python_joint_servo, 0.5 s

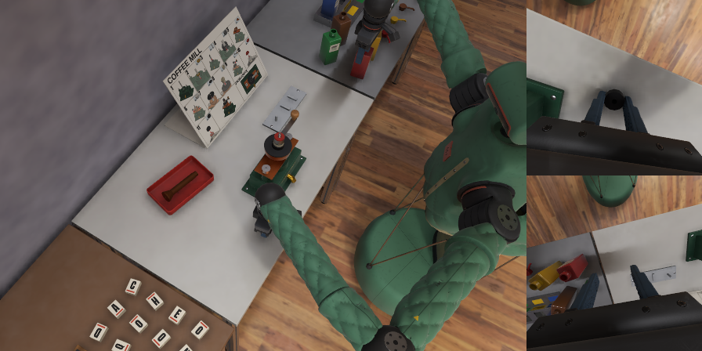R joints 118 67 -82 132 -58 107 -88, 480 -293 262, 0 0 -100, 38 93 0, 56. L joints 113 55 -114 113 100 -81 41, 711 285 19, 0 0 -100, 23 97 0, 32. Torso joints 479. Camera 691 897 1384, 4 -51 -86, -99 -15 4
right.servo_j([2.066, 1.174, -1.430, 2.301, -1.017, 1.863, -1.531])
right.gripper.move(0.056)
left.servo_j([1.969, 0.960, -1.984, 1.974, 1.741, -1.408, 0.719])
left.gripper.move(0.032)
torso.move(0.479)

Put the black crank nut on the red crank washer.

left.servo_j([1.982, 0.962, -1.973, 1.976, 1.749, -1.425, 0.746])
left.gripper.move(0.022)
